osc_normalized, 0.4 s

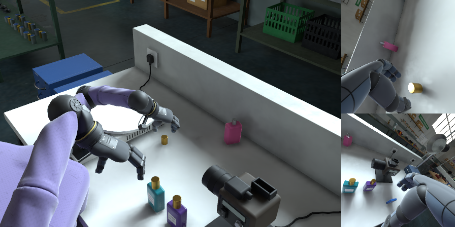R 414 21 312, 0 0 -100, 100 0 0, 83, tips 17 -11 104, 26 92 107, 7 92 107. L 460 500 74, -11 36 -93, -97 -25 2, 53, tips 17 -6 106, 26 -74 107, 7 -74 107. Camera 597 -576 910, -9 81 -58, 99 10 0

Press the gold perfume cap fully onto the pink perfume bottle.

[0.000, 0.000, 0.000, 0.000, 0.000, 0.000, -1.00, 0.000, 0.000, 0.000, 0.000, 0.000, 0.000, 0.000, 0.000, 0.000, 0.010, 0.009, -0.076, 0.000, 0.000, 0.000, -0.28, 0.000, 0.000, 0.000, 0.000, 0.000, 0.000, 0.000, 0.000, 0.000]
